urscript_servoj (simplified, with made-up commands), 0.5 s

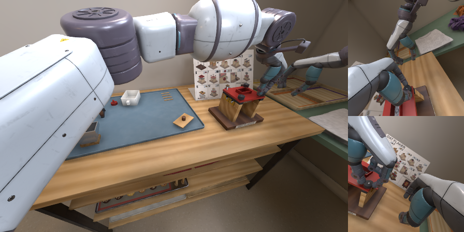R joints 138 89 -87 100 90 -62 7, 704 -589 166, 11 5 -99, 99 11 11, 45, tips 22 25 153, 29 90 155, 6 91 154. L joints 140 -10 -90 69 93 -57 18, 691 -450 169, 1 0 -100, -42 91 0, 7, tips 23 -40 153, 23 -78 154, 9 -55 79. Torso joints 279. Camera 264 -9 400, 78 -8 -62, -11 -99 0
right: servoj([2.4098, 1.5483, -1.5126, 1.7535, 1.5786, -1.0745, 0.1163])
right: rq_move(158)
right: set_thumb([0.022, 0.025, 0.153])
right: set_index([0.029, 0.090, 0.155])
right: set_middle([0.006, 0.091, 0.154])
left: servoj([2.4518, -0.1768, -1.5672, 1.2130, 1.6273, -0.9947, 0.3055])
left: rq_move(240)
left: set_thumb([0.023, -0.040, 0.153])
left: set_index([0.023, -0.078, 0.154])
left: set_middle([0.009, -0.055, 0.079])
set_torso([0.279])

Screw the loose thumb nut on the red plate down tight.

right: servoj([2.4101, 1.5489, -1.5122, 1.7532, 1.5794, -1.0747, 0.1155])
right: set_thumb([0.022, 0.024, 0.153])
left: servoj([2.4389, -0.1779, -1.5538, 1.2016, 1.6517, -0.9965, 0.2328])
left: rq_move(255)
left: set_thumb([0.025, -0.067, 0.143])
left: set_index([0.028, -0.053, 0.145])
